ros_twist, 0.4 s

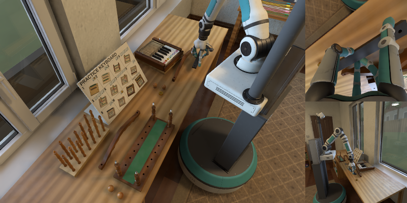R 443 -179 68, 1 0 -100, 93 37 1, 24, tips 0 -22 145, 96 -31 143, 8 18 144, -8 17 144, -92 -30 143. Base. Camera -159 909 1017, 44 -45 -77, -71 -70 0

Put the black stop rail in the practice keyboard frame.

twist: {linear: {x: 0.197, y: 0.099, z: 0.129}, angular: {x: 0.00, y: 0.00, z: -0.14}}
gripper: {position: 0.009}
thumb: {thumb_x: 0.000, thumb_y: 0.000, thumb_z: 0.000}
index: {index_x: 0.000, index_y: 0.000, index_z: 0.000}
middle: {middle_x: 0.006, middle_y: -0.001, middle_z: 0.003}
ring: {ring_x: -0.006, ring_y: -0.001, ring_z: 0.003}
little: {little_x: 0.002, little_y: 0.001, little_z: 0.003}
cmd_vel: {linear: {x: 0.000, y: 0.000}, angular: {z: 0.000}}
